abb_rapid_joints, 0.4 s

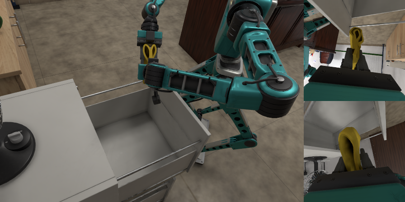R joints 107 -18 -124 74 3 26 100, 340 288 797, -25 74 -63, -95 -32 0, 36. L joints 89 107 -103 116 139 -59 -84, 322 334 806, 26 -76 -59, 95 32 1, 15. Torso joints 30. Camera 195 942 1326, 11 -66 -74, -95 -28 11
T_ROB_R: MoveAbsJ [106.7,-18.2,-123.8,73.8,2.8,25.9,100.2], vmax, fine, tool0;
T_ROB_R: g_MoveTo 36.5;
T_ROB_L: MoveAbsJ [88.8,106.6,-102.7,115.9,139.4,-59.3,-83.7], vmax, fine, tool0;
T_ROB_L: g_MoveTo 15.1;
Set_torso [29.8];

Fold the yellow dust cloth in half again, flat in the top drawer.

T_ROB_R: MoveAbsJ [95.2,-12.5,-116.7,74.1,1.3,23.1,90.8], vmax, fine, tool0;
T_ROB_L: MoveAbsJ [87.6,105.1,-93.8,118.5,127.1,-64.7,-69.4], vmax, fine, tool0;
T_ROB_L: g_MoveTo 13.3;
Set_torso [33.0];
